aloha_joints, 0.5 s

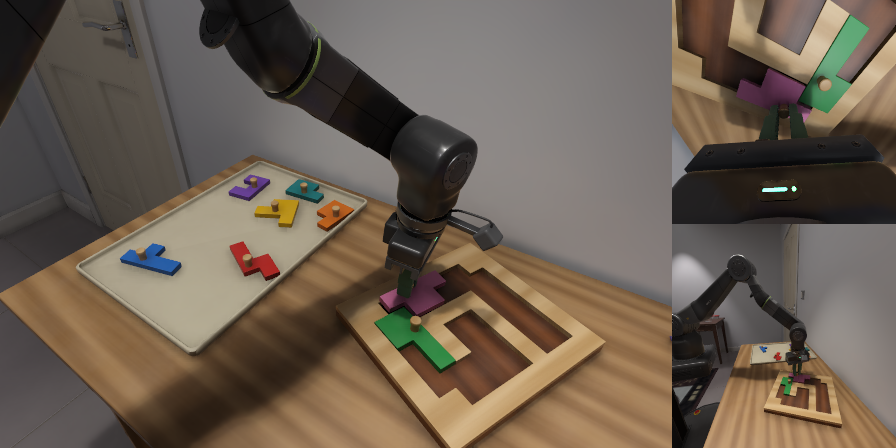R joints 23 62 65 6 52 65, 606 -280 54, 4 8 -100, -100 3 -4, 14. Torso joints 478. Base. Camera 151 -397 513, 71 37 -60, 45 -89 -2
[0.399, 1.086, 1.141, 0.110, 0.907, 1.136, 0.13, 0.478, 0.000, 0.000, 0.000]

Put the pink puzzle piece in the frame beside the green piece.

[0.388, 1.091, 1.157, 0.058, 0.889, 1.176, 0.00, 0.478, 0.000, 0.000, 0.001]
